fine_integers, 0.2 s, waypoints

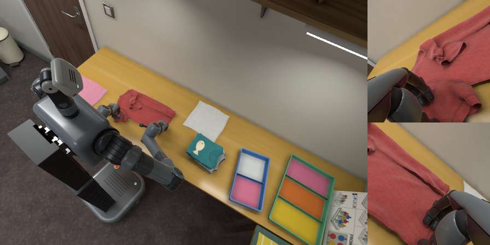R 442 -121 839, 0 1 -100, 98 17 0, 25, tips 17 26 123, 25 68 124, 6 68 125, -14 68 121. L 326 179 843, 0 0 -100, -85 -53 0, 32, tips 17 -23 124, 26 -71 125, 6 -71 124, -15 -71 121. Base. Camera -64 -559 2115, 45 24 -86, 63 -77 11
44208,-12108,83886,-20155,-24041,-45,2513,1717,2619,12320,2543,6787,12429,560,6778,12462,-1449,6828,12099,32572,17915,84287,-27453,15255,7,3178,1662,-2264,12367,2569,-7078,12464,560,-7106,12415,-1478,-7146,12097,0,0,0

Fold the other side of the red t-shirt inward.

44309,-12129,83345,-20167,-24056,-61,2033,1714,3049,12228,2543,6583,12426,560,6635,12445,-1348,6227,12099,32694,17940,83438,-27354,15431,6,2565,1740,-2848,12265,2569,-6878,12464,560,-6999,12411,-1377,-6546,12097,-14,1,4
